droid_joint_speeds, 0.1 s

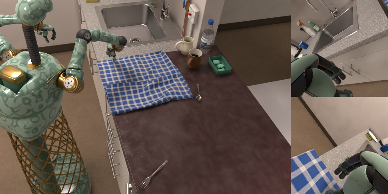R joints 135 -16 -34 89 -100 70 69, 455 -149 44, 0 1 -100, 55 83 1, 33, tips 12 17 104, 18 62 106, 3 63 106. L joints 147 70 64 134 93 75 -126, 345 192 102, 0 0 -100, -98 17 0, 22, tips 13 -22 105, 18 -57 106, 4 -57 106. Torso joints 684. Camera -709 -927 1173, 63 30 -72, 48 -88 5

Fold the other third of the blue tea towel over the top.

[0.00, -0.02, 0.02, 0.00, 0.01, -0.02, 0.01, 0.58, 0.000, 0.000, 0.000, 0.000, 0.000, 0.000, 0.000, 0.000, 0.000, 0.00, 0.00, 0.00, 0.00, 0.00, 0.00, 0.00, 0.72, 0.000, 0.000, 0.000, 0.000, 0.000, 0.000, 0.000, 0.000, 0.000, 0.000]
